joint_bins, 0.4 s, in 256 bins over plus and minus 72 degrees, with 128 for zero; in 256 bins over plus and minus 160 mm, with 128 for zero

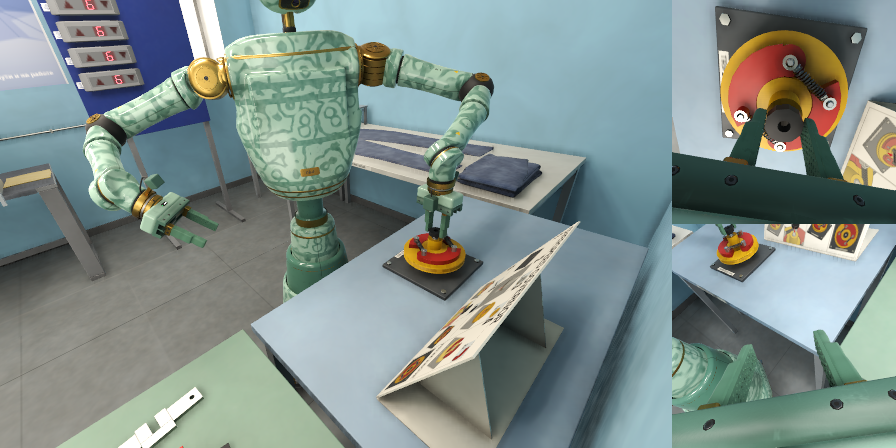R joints 11 73 -28 106 -72 59 -94, 387 -283 231, 21 79 -57, 96 -26 -1, 60. L joints 67 59 -95 106 92 -82 9, 389 305 126, 0 1 -100, 91 41 0, 37. Torso joints 449. Base. Camera 1058 -94 590, -85 15 -50, 21 97 -7

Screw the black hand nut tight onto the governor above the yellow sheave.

128 128 128 128 128 128 128 140 126 128 131 128 128 127 47 0 128 128 128 128
